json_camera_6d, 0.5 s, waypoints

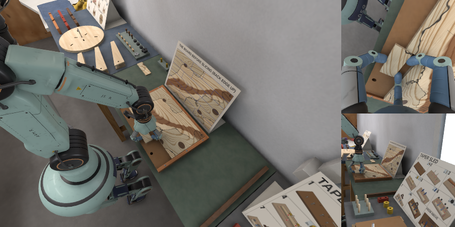R -106 99 738, -3 56 83, 83 -45 33, 43, tips 0 -33 134, 23 15 131, -25 14 132. Base. Camera 693, 0 -54 -84
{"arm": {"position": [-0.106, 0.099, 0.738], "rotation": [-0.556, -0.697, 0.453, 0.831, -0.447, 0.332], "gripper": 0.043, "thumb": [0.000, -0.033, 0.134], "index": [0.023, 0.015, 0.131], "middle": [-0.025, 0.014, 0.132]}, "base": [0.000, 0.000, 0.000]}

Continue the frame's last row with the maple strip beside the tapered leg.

{"arm": {"position": [-0.107, 0.093, 0.732], "rotation": [-0.554, -0.696, 0.457, 0.831, -0.492, 0.259], "gripper": 0.058, "thumb": [0.000, -0.039, 0.140], "index": [0.031, 0.019, 0.138], "middle": [-0.032, 0.019, 0.139]}, "base": [0.000, 0.000, 0.000]}
